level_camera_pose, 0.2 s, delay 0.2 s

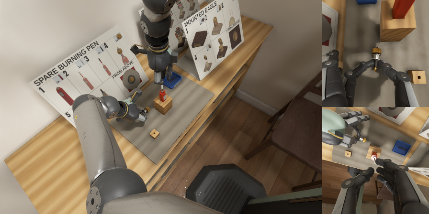R -19 489 423, 2 100 7, 27 -7 96, 4, tips 0 -12 145, 23 9 147, 0 10 147, -23 9 147. L -119 670 382, 32 86 39, 70 7 -71, 5, tips 0 13 145, 23 -88 140, 0 -10 146, -23 -89 140. Base. Camera 717, -4 85 52, 100 5 0
R495622356502600507527493596004t500500500i500500500m500500500r500500500 L470668346532586539570507429005t500500500i500500500m500500500r500500500 B500500500

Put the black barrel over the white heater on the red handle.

R495622356502600507527493596003t500501500m500499500 L471661346532586539570507429000t500494498i500508503m500510496r500505502
